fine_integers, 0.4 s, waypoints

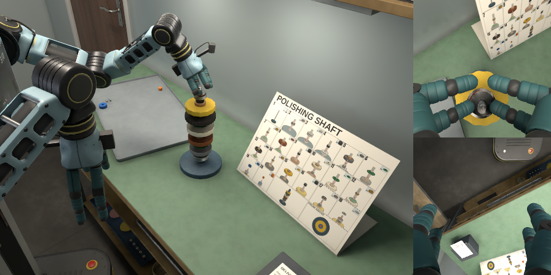R 339 -333 352, 0 0 -100, 0 100 0, 112, tips 19 -66 131, 19 66 131, -19 66 131, -19 -66 131. L 640 81 298, 50 -5 -87, -10 -99 0, 9, tips 19 13 107, 19 -12 107, -19 -17 109, -19 17 109. Base. Camera 453 -816 812, 16 78 -60, 98 -20 0
33873,-33282,35248,2,-31399,-17,11170,1859,-6585,13115,1857,6570,13121,-1857,6570,13121,-1857,-6570,13121,63971,8134,29801,30040,-1516,8017,924,1859,1318,10722,1857,-1226,10693,-1857,-1689,10939,-1857,1723,10944,0,0,0

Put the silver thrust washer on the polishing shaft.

33900,-33293,35231,1,-31395,7,11170,1859,-6583,13116,1857,6567,13123,-1857,6567,13122,-1857,-6567,13122,64021,8142,29562,30038,-1511,8026,1172,1859,1518,11022,1857,-1426,10993,-1857,-1388,10938,-1857,1424,10944,-13,10,-1
